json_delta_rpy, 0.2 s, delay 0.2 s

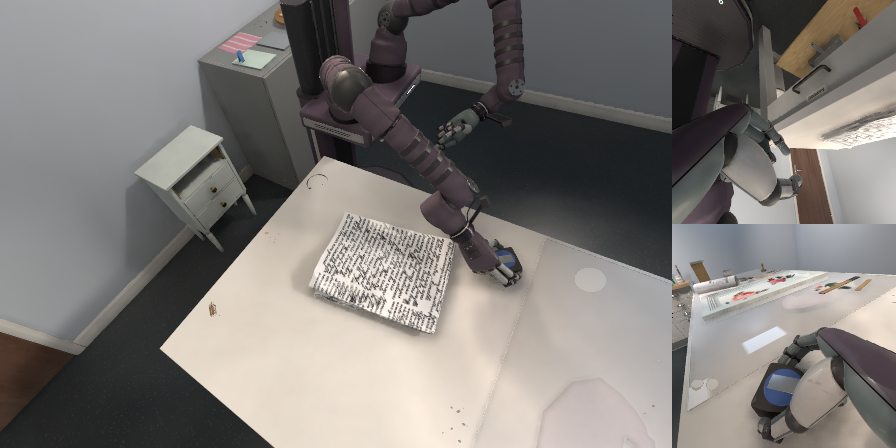R 733 -451 920, 54 46 -70, 64 -77 0, 74, tips 15 -4 140, 24 86 141, 6 84 141, -9 32 70, -22 32 63. L 430 -183 1013, -31 -92 23, 42 9 90, 16, tips 15 -19 139, 15 -65 141, 6 -35 80, -9 -32 70, -22 -32 62. Camera 664 -994 1754, -40 42 -81, 83 54 -13

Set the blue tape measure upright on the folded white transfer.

{"right": {"position": {"x": -0.1, "y": 0.7, "z": 2.5}, "grip": 0.59, "thumb": {"thumb_x": 0.0, "thumb_y": -1.0, "thumb_z": 0.0}, "index": {"index_x": 0.0, "index_y": 1.5, "index_z": 0.0}, "middle": {"middle_x": 0.0, "middle_y": -2.0, "middle_z": 0.0}}}
